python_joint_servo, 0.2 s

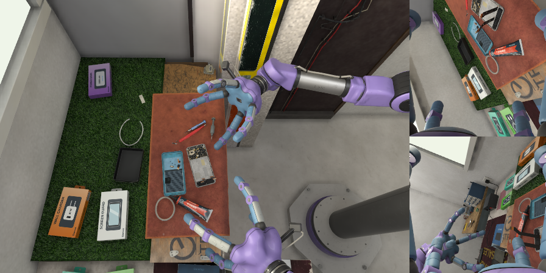R joints 25 -5 64 107 -64 129, 774 12 224, 55 83 5, -31 26 -91, 195, tips 0 -110 179, 109 0 179, 0 110 179, -110 0 179. L joints 7 26 102 77 -72 29, 672 263 176, 65 -51 -57, -75 -31 -58, 195, tips 0 110 179, 109 0 179, 0 -109 179, -110 0 179. Camera 707 372 891, 10 -41 -91, -96 -26 2
right.servo_j([0.442, -0.084, 1.123, 1.861, -1.110, 2.247])
right.gripper.move(0.195)
right.move_thumb(0.000, -0.110, 0.179)
right.move_index(0.109, 0.000, 0.179)
right.move_middle(0.000, 0.110, 0.179)
right.move_ring(-0.110, 0.000, 0.179)
left.servo_j([0.117, 0.448, 1.781, 1.345, -1.249, 0.502])
left.gripper.move(0.195)
left.move_thumb(0.000, 0.110, 0.179)
left.move_index(0.109, 0.000, 0.179)
left.move_middle(0.000, -0.109, 0.179)
left.move_ring(-0.110, 0.000, 0.179)

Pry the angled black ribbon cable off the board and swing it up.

finish()
